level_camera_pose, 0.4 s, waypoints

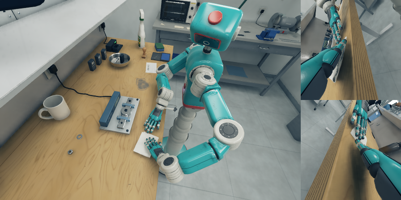R 61 590 379, -8 99 -15, -47 -17 -86, 21, tips 37 69 49, 18 96 63, 3 103 65, -12 97 63, -27 81 56. L 55 588 229, -21 97 9, 28 15 -95, 20, tips 37 -69 49, 18 -96 63, 4 -102 67, -12 -97 63, -26 -81 56. Camera 1550, 5 73 68, 100 -6 0
R515648345492599485453483414021t500500500i500500500m500500500r500500500l500500500 L514647307479597509528515405020t500500500i500500500m500500500r500500500l500500500

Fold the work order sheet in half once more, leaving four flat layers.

R515648345492599486453484413006t500500501m500488512r500500501 L512644308479597509528514405017t499500500i500504504m501501500
